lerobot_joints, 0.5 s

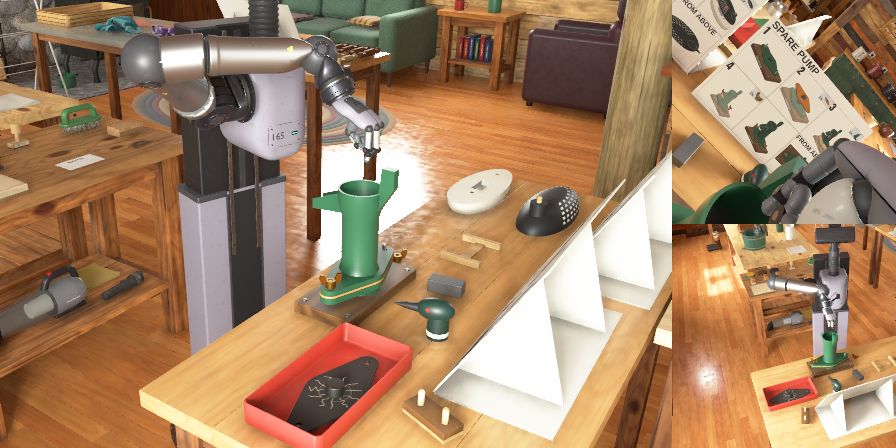R joints 133 49 70 121 -91 -65 60, 456 -55 279, 0 4 -100, 97 25 1, 0, tips 17 37 67, 15 40 104, 5 37 63, -8 34 56. Torso joints 728. Base. Camera 1395 -892 712, -71 58 -41, 63 78 2
{"j1.pos": 132.8, "j2.pos": 49.4, "j3.pos": 69.6, "j4.pos": 121.2, "j5.pos": -90.8, "j6.pos": -65.0, "j7.pos": 60.0, "grip.pos": 0, "thumb_x.pos": 17.5, "thumb_y.pos": 37.0, "thumb_z.pos": 67.4, "index_x.pos": 14.6, "index_y.pos": 39.7, "index_z.pos": 104.2, "middle_x.pos": 5.1, "middle_y.pos": 36.9, "middle_z.pos": 62.6, "ring_x.pos": -8.2, "ring_y.pos": 33.7, "ring_z.pos": 55.6, "t1.pos": 727.6, "forward.pos": 0.0, "left.pos": 0.0, "turn_left.pos": 0.0}

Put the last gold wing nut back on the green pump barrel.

{"j1.pos": 129.8, "j2.pos": 22.5, "j3.pos": 67.3, "j4.pos": 118.9, "j5.pos": -96.6, "j6.pos": -75.2, "j7.pos": 103.2, "grip.pos": 0, "thumb_x.pos": 17.4, "thumb_y.pos": 37.1, "thumb_z.pos": 67.3, "index_x.pos": 14.4, "index_y.pos": 39.9, "index_z.pos": 104.2, "middle_x.pos": 5.0, "middle_y.pos": 36.9, "middle_z.pos": 62.8, "ring_x.pos": -8.4, "ring_y.pos": 33.9, "ring_z.pos": 56.2, "t1.pos": 727.9, "forward.pos": -0.1, "left.pos": 0.0, "turn_left.pos": 0.0}
